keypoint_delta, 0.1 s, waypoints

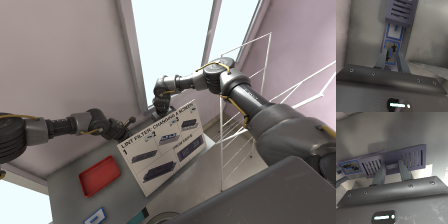R -39 630 495, -7 99 8, 78 0 62, 35. L -175 649 389, 33 91 26, 62 -1 -78, 28. Base. Camera 1590, 0 73 69, 100 0 0

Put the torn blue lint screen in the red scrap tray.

R500500500527500522472500478 L498515499503498503503498503 B500500500
